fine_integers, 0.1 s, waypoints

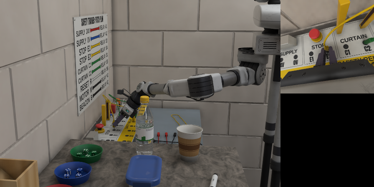R 863 86 76, 63 6 -77, 10 -100 0, 12. Base. Camera 363 1634 641, 23 -94 -25, -97 -24 0
86275,8648,7619,-29200,-1434,-10496,1191,0,0,0

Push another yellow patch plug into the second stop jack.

86201,8581,7019,-29207,-1446,-10495,0,21,-18,1
